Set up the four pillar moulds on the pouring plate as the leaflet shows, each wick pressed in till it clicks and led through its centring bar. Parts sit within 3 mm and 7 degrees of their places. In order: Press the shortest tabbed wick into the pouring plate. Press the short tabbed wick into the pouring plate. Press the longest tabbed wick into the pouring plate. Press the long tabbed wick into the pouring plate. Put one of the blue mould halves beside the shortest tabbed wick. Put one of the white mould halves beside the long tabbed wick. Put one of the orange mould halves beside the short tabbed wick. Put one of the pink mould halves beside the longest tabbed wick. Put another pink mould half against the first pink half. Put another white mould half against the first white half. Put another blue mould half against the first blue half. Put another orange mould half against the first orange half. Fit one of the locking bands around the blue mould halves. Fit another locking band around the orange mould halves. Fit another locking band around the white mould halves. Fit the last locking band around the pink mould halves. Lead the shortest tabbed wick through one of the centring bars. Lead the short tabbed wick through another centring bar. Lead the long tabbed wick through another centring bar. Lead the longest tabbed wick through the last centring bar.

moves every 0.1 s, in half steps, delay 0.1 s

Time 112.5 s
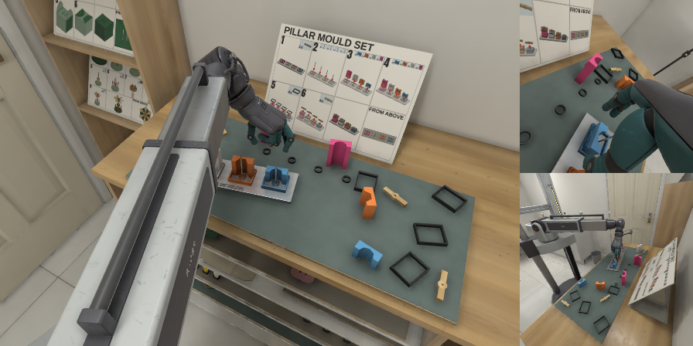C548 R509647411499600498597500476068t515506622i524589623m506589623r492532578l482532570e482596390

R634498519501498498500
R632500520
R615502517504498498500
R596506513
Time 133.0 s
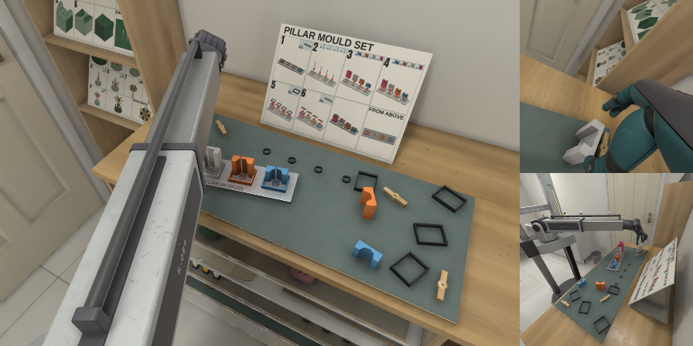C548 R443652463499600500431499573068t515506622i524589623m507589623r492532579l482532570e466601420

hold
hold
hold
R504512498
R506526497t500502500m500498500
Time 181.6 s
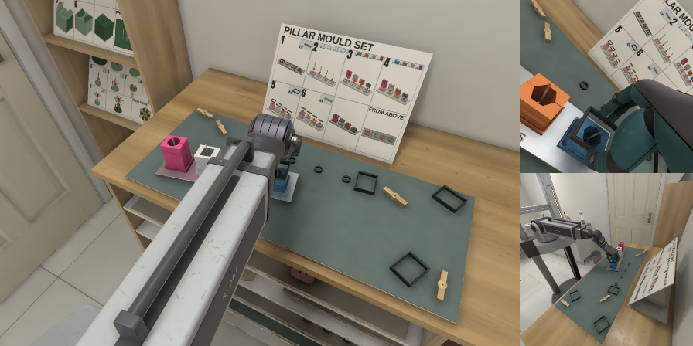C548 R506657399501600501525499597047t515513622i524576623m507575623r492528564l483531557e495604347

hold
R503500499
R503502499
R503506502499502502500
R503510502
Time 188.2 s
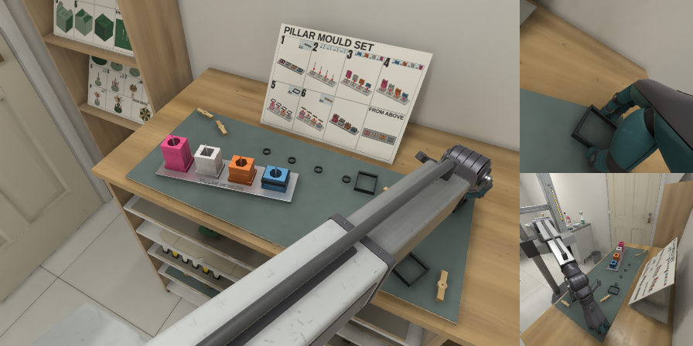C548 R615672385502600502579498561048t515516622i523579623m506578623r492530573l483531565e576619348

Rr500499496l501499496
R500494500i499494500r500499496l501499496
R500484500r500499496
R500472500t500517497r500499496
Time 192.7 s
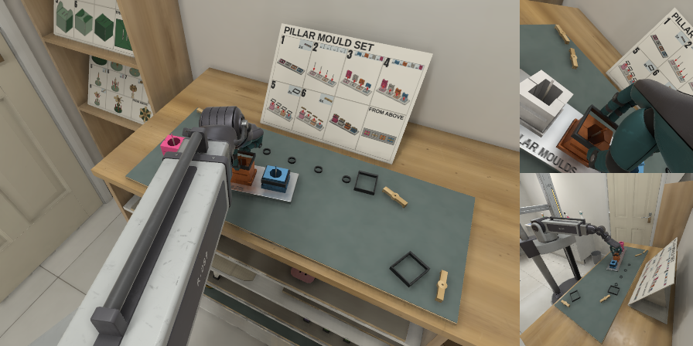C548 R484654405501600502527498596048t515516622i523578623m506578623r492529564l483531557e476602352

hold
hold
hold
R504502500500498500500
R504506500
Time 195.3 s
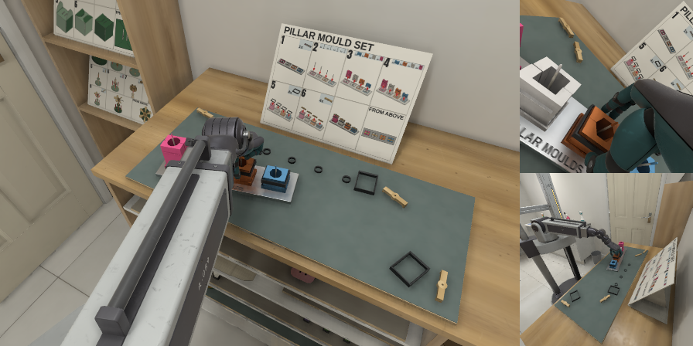C548 R484660405501600502525498597062t515509622i523586623m506585623r492528568l482531560e477607352

R504478500500498500500l500501506
R514462499500492500500r500501503l500502504
R550460496500470500500r500501503l500501502
R591468494499444502500t500499500i500501500m500501500l500501502
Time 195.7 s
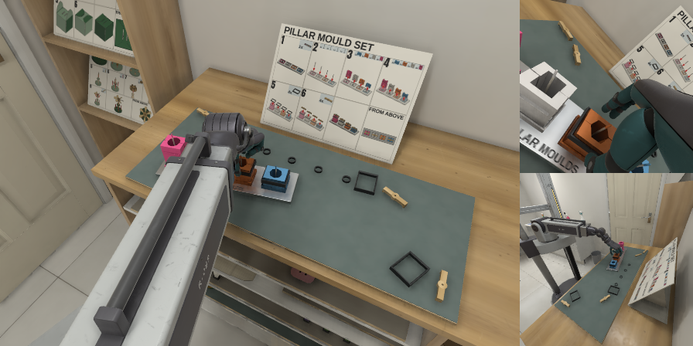C548 R486655405502600502521498598062t515509622i523586623m506586623r491530575l482532567e482602351

R619482494499430502500r500501502l500500502
R627494494500424500500m500501500
R629502495502426501500m500501500
R630504494501430503500l500500501
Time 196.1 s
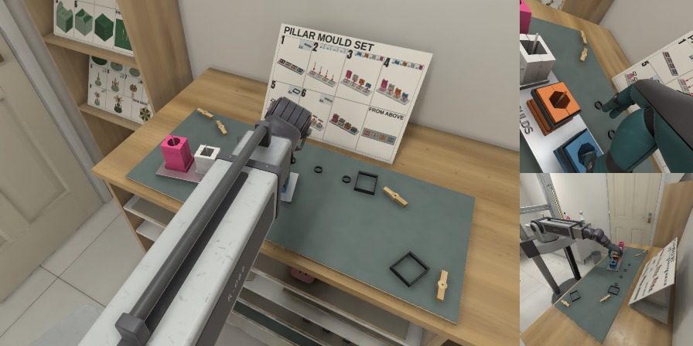C548 R509652403501600502471499596064t515508622i523587623m506586623r491531578l482532569e514601355

R631504492499432502500l500500501
R628506493497436501500
R630506494498438499500l500500501
R628510493498442499500l500500501
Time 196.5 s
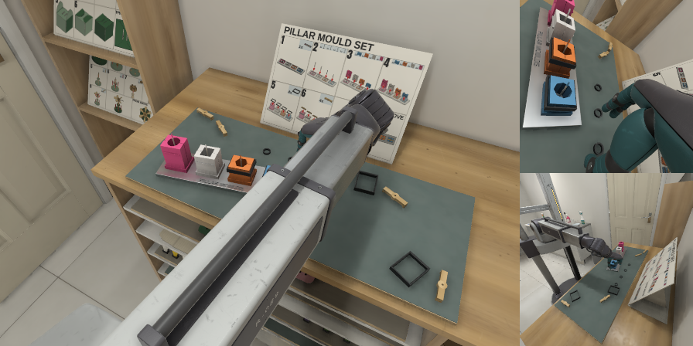C548 R535653402499600502431498572065t515508622i523587623m506587623r491531578l482532569e547602365

R625520491497448501500
R615532492497454501500
R590544496498464499500
R562552496498476499500
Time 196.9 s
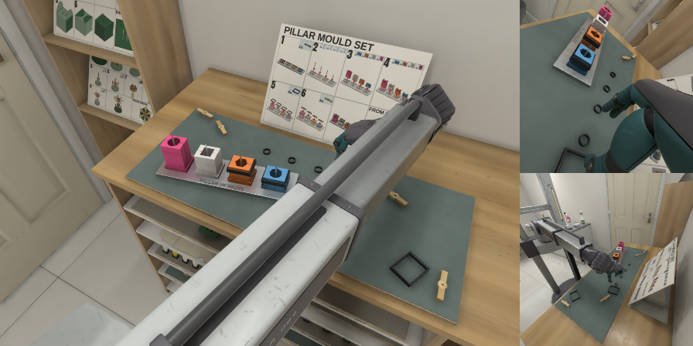C548 R560658401498600502409498542065t515508622i523587623m506587623r491531578l482532570e572608373

R534546496498488499500
R515534497
R503518499
hold
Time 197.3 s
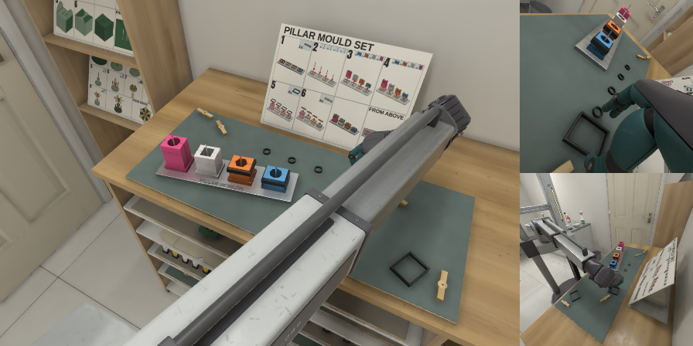C548 R566666400498600501406498535065t515508622i523587623m506587623r491531578l482532570e577614375

R500500500
hold
Rt500502500i500502500m500498500
R501504498t500503500i500499500
R499508497m500498500
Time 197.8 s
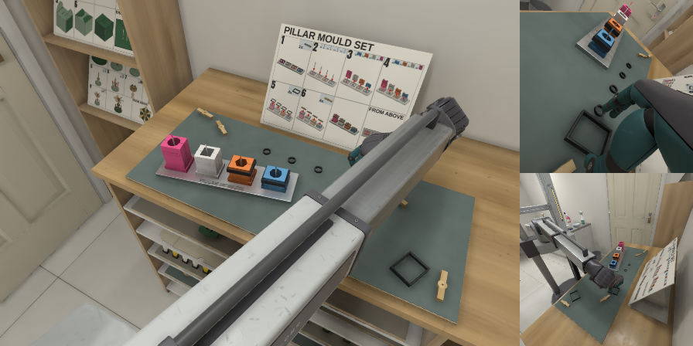C548 R566667400499600501406499535064t515508622i523588623m506586623r491531578l482532570e577614375

R499510497i500497500
R499510497t500504500i501500500m500498500r500500499
R501510498502498501500t500499500i500501500m500499500r500500499
R501510498t500501500i500498500m500498500r499500500
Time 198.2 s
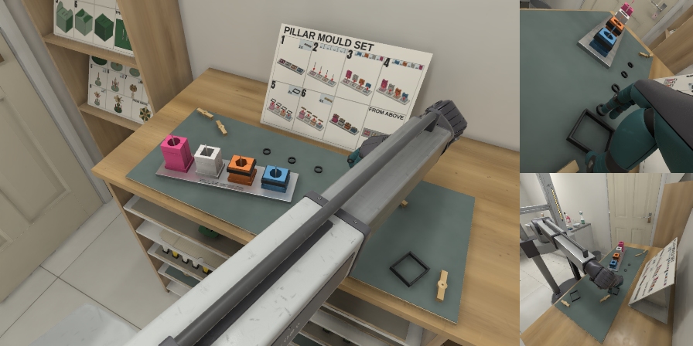C548 R565669400499600501406499535058t515512622i524586623m506584623r491531578l482532570e577616375

R501512498t500504500i500493500m500495500r499500500
R501512498t500508500i500490500m500492500r500500501
R500510500t500509500i500491500m500495500r501500500
R502508501t500501500i500502500
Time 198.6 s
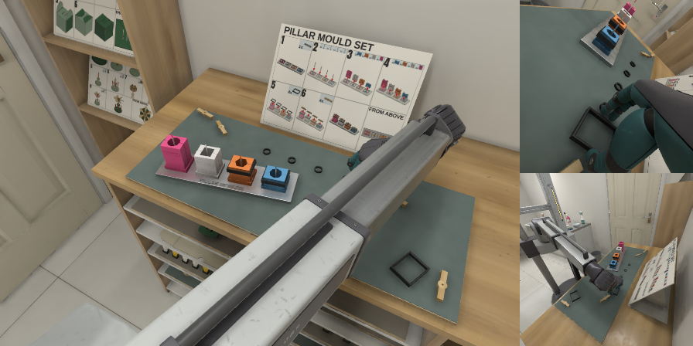C548 R565671400498600501406498534049t515515622i524579623m506579623r491531579l481532570e577618375

R503508499t501503499i500501500m500496499r500500498l501500500
Rt501511498i499497500m500493499r500499496l501499497
Rt501517497i499492500m500490498r500499496l502499496
Rt501516497r500499496
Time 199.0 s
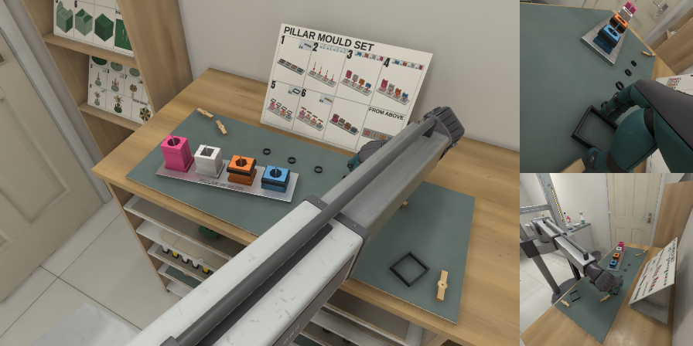C548 R565672400498600502406498534049t515516622i523580623m506579623r492531576l482532568e577619375

Rt501517496i500492499m500488497r500499496l502500496
Rr500499496l501499496
Rr500499496l501499496
Rt501517497r500499496l501499496
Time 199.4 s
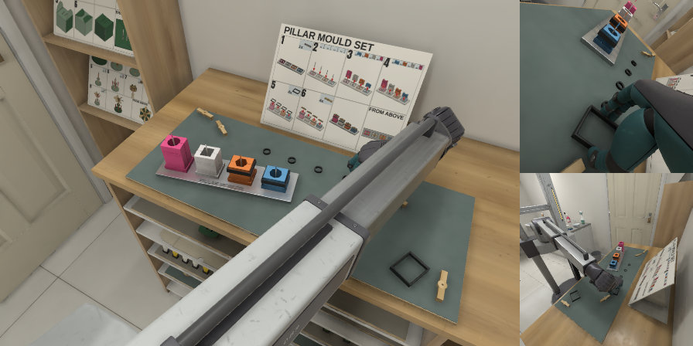C548 R565672400498600502406498534048t515516622i524579623m506578623r492529572l483530562e577619375

R500492500r500499496
R500484500i499493500r500499496l501500498
R503474499m499489498r500499496l500501498
R503466499
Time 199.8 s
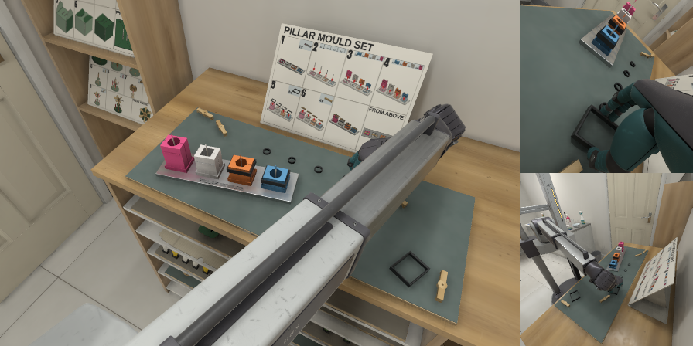C548 R565669400499600502406498534048t515516622i524578623m506578623r492528568l484530559e577616375

R501468498r500500496l500501499
R500476500
hold
hold
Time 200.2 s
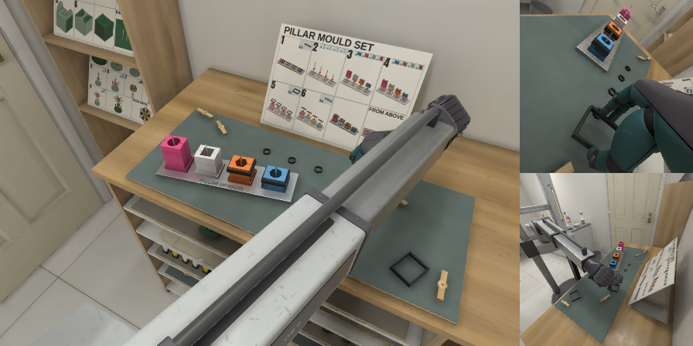C548 R565664400499600502406498534048t515516622i523578623m506578623r492528565l483531557e577612375

R501500498
hold
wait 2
R497480501501506498500
R486458501502512497500
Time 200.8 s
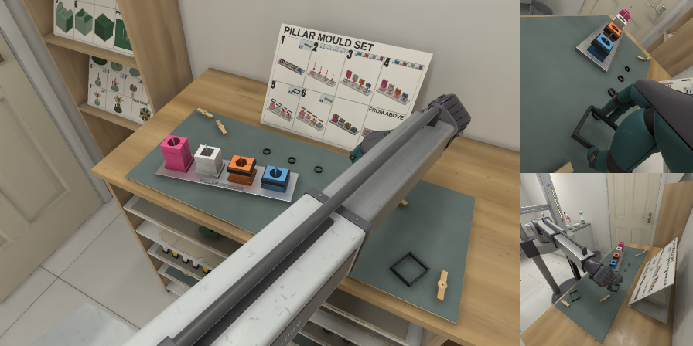C548 R565663400499600502407498536048t515516622i523578623m506578623r492528565l483531557e576611374

R457442503504524498500
R427436507503538499500
R403444509502550501500
R387458512502556501500
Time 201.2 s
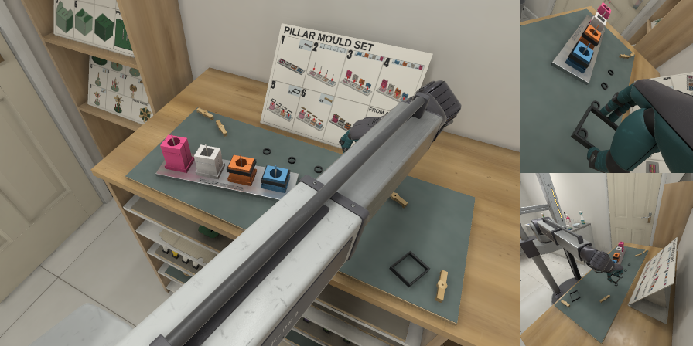C548 R551651401501600503419499558048t515516622i523578623m506578623r492528565l483531557e560600367

R381472511503558502500
R380478512503556502500
R380482512503554502500
R380482512502552501500
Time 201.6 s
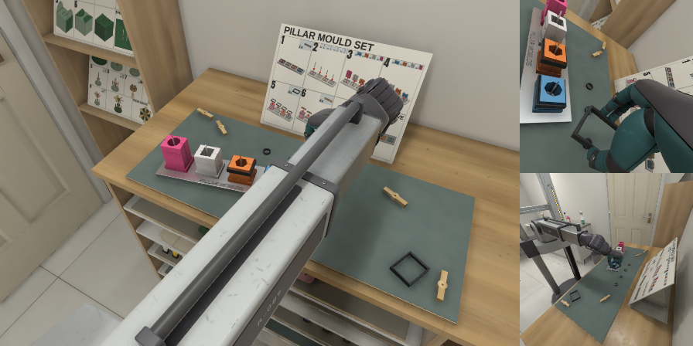C548 R526646404502600504448498585048t515516622i523578623m506578623r492528565l483531557e530596359

R380482512501550503500
R380482512501548503500
R380482512503546502500
R380482512502544501500
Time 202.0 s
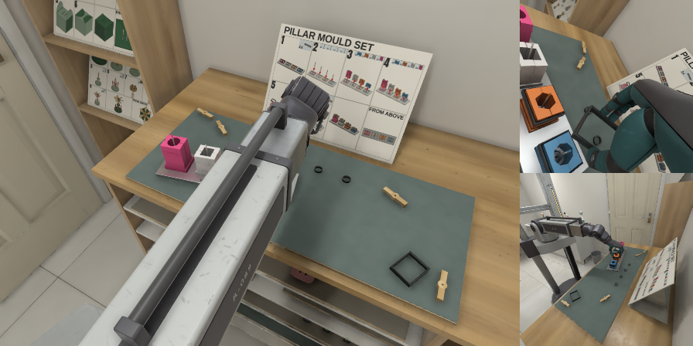C548 R501642407502600504481497598048t515516622i523578623m506578623r492528565l483531557e500593354

R382484513501542503500
R382486513501540503500
R384496514501538503500
R389508513499534502500
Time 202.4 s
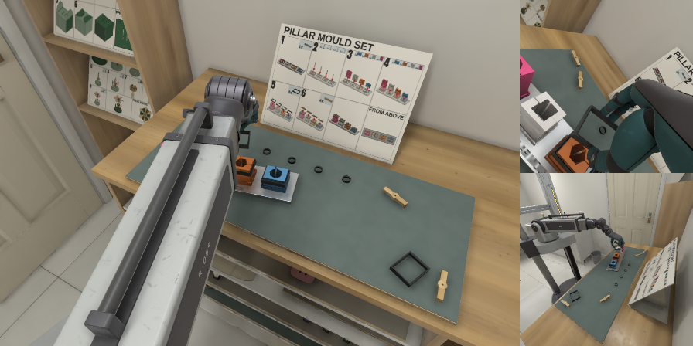C548 R476640409502600503510496599048t515516622i523578623m506578623r492528565l483531557e473591355

R412528510499528502500
R440540508499518502500
R470540504499510502500
R490530501
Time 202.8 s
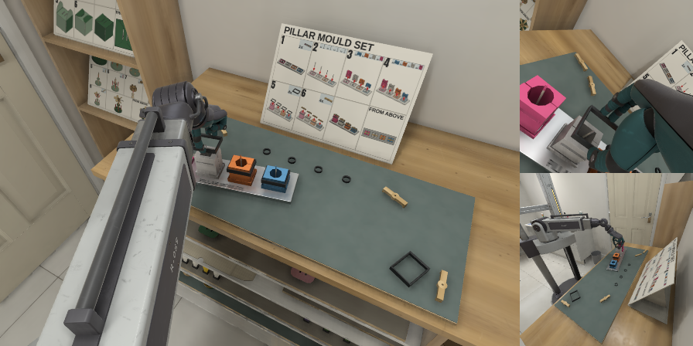C548 R461647411502600502525497597048t515516622i523578623m506578623r492528565l483531557e459596357

R500516500
hold
hold
R503500499498500499500
hold
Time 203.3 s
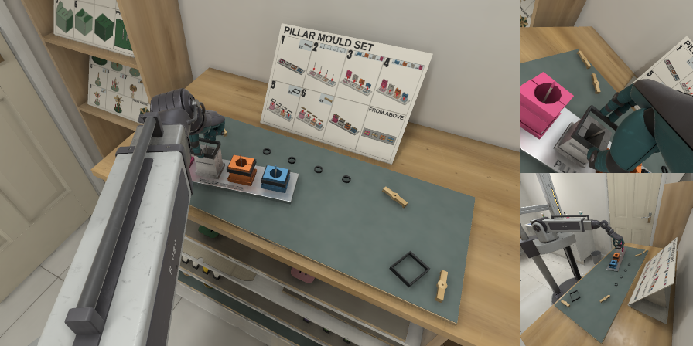C548 R461649411502600502525497597048t515516622i523578623m506578623r492528565l483531557e458598357

hold
R503504502500502500500
R505508503501502498500
R505510503
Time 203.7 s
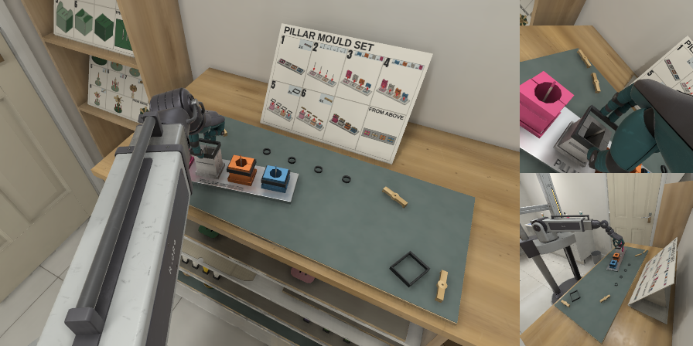C548 R461650411503600502526498597048t515516622i523578623m506578623r492528565l483531557e458599357

hold
R504502500
hold
hold
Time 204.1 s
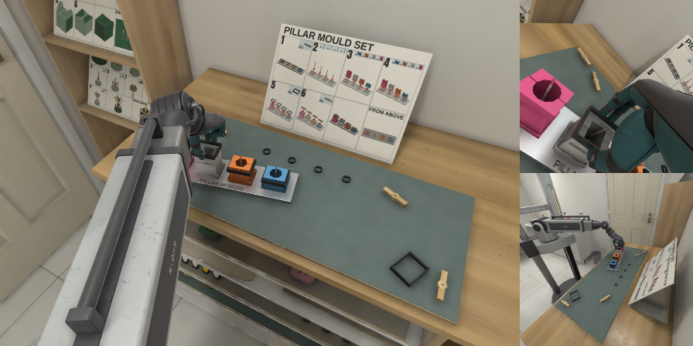C548 R461651411503600502526497597048t515516622i523578623m506578623r492528565l483531557e458600357

hold
R502502501
R503504502t500517497r500501498
R504508500
R503512499
R503518499
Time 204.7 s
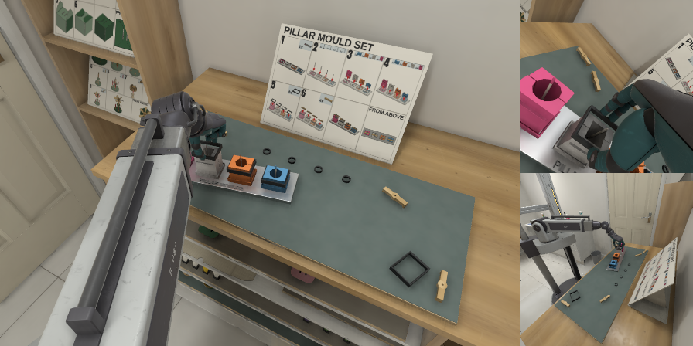C548 R462652411503600502526497597048t514516622i523578623m506578623r492529564l483531557e458601358

R502522501
R503518499
R503512499
hold
